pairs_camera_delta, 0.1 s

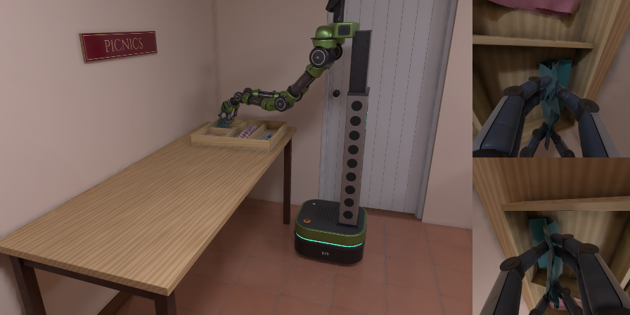R -53 -299 2686, -32 86 39, 89 41 -18, 0, tips 0 -10 146, 12 7 148, -12 6 148. L -96 -261 2581, -29 82 50, -87 -44 21, 0, tips 0 6 146, 12 -7 148, -12 -7 148. Base. Camera 726, -3 -94 -34

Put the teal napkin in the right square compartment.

R: position x=+1 y=+1 z=+0 rotation rx=+0.0 ry=+0.2 rz=-0.5 thumb thumb_x=+0 thumb_y=+19 thumb_z=-9 index index_x=+0 index_y=-15 index_z=-8 middle middle_x=+0 middle_y=-16 middle_z=-8 | L: position x=+1 y=+2 z=-1 rotation rx=+0.0 ry=+0.2 rz=-0.5 thumb thumb_x=+0 thumb_y=-17 thumb_z=-9 index index_x=+0 index_y=+14 index_z=-7 middle middle_x=+0 middle_y=+15 middle_z=-7 | base forward=+0 left=+0 turn_left=+0.0
